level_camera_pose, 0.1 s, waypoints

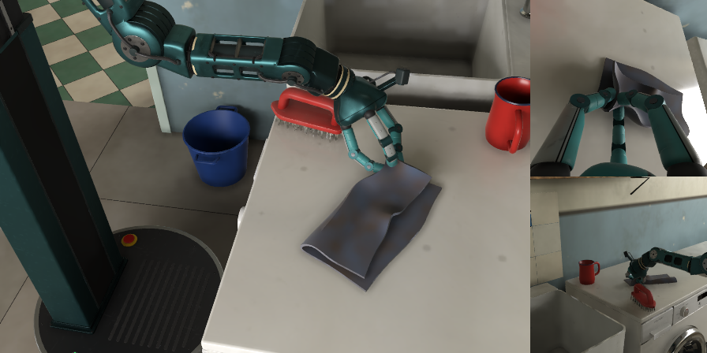R 167 758 789, 46 69 -56, -72 -8 -69, 8, tips 0 -13 154, 3 2 147, -18 10 152. Camera 807, -5 70 71, 100 7 0
R542690447546569444428492431008t500500500i500500500m500500500

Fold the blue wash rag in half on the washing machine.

R543691448546570445428492431000t500513494i495497497m501500500
